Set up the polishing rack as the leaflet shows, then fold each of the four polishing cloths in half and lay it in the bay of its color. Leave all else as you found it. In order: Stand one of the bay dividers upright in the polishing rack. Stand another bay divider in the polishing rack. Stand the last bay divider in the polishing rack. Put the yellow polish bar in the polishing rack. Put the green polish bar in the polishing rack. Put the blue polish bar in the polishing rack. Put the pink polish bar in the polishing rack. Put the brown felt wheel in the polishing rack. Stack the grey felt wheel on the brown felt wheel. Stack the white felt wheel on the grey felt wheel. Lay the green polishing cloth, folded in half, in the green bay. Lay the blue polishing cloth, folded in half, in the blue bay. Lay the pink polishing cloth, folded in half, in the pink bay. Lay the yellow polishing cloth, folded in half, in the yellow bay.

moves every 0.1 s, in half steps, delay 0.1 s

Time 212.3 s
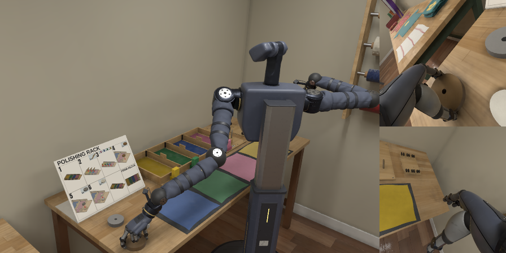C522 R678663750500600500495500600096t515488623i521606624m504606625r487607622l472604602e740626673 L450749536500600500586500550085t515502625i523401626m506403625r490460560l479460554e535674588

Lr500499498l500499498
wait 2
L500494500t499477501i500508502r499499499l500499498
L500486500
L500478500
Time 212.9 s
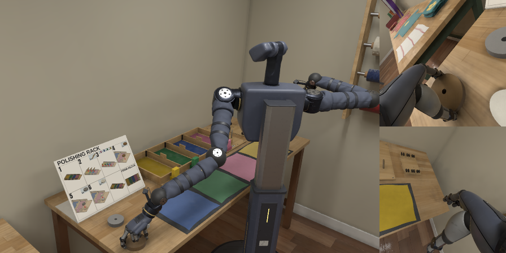C522 R678663750500600500495500600096t515488623i521606624m504606625r487607622l472604602e741626673 L450749536500600500586500550085t515502625i523401626m506403625r490459557l478458552e535674588

L500474503499500501500r500499499
L500474506
L500476508e513502501
L500474508e510508504
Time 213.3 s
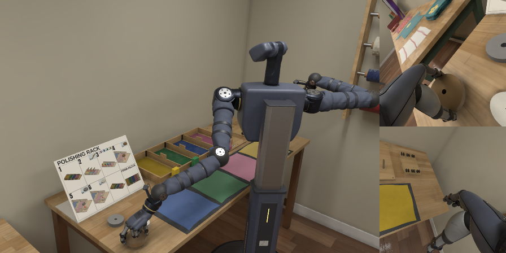C522 R678663750500600500495500600096t515488623i521606624m504606625r487607622l472604602e741626673 L451743537500600500586501550085t514503625i524401627m506404625r490458556l478458550e539673587

L500476508e511506502
L499482507e507506501
R500500500 L499486504e503506503
L499492501e500504503
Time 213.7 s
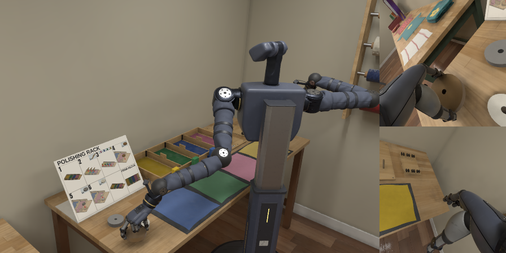C522 R678663750500600500495500600096t515488623i521606624m504606625r487607622l472604602e740626673 L450738539500600500586500550085t514503625i524401627m506404625r490458556l478458550e541674587

Lt501477501i499507501r500499500
hold
hold
L501480514e511506502
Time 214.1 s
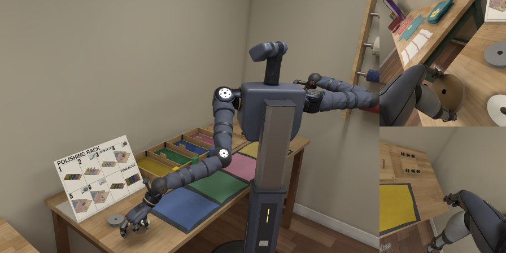C522 R678663750500600500495500600096t515488623i521606624m504606625r487607622l472604602e740626673 L450738539500600500586501550085t514503625i523402626m506404625r490457556l478458550e541674587

L503462532e524506503
L502452558500506500500e534504501
L500450581500512500500
L502456593501516499500t502475501m500513499
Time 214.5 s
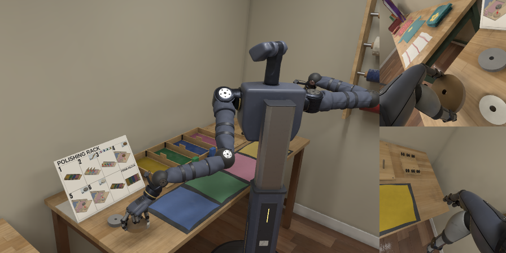C522 R678663750500600500495500600096t515488623i521606624m504606625r487607622l472604602e741626673 L450729548499600499588501548085t514503625i523402627m506404625r490457556l478458550e548676588

L506466599501518499500
L509476604501518499500
L510484608501518499500
L512490607501518499500
